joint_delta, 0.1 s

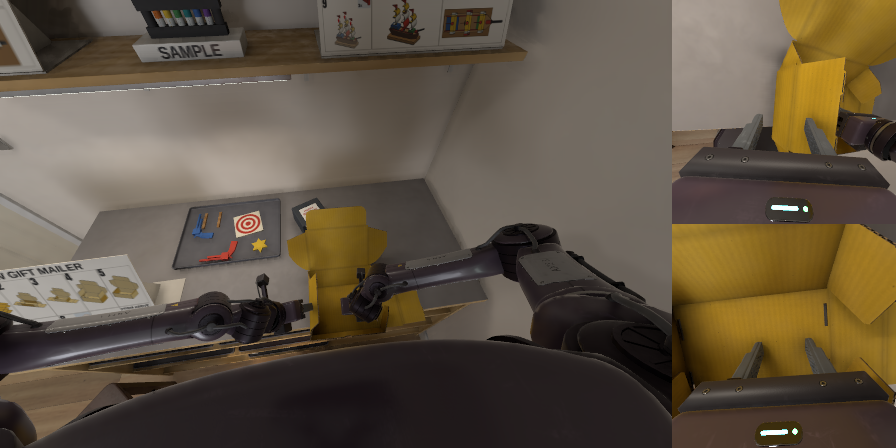R joints 51 36 -109 103 -41 -52 -36, 327 -110 817, 27 -2 -96, -6 -100 0, 60. L joints 53 55 -107 123 -20 -40 -55, 314 70 911, 29 -37 -88, -4 -93 38, 60. Torso joints 886. Base. Head -9 54. Camera 125 -9 1587, 57 -9 -81, -15 -99 0

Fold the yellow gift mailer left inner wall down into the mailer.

R499498497493506503496500 L504473514477458512534501 B500500500
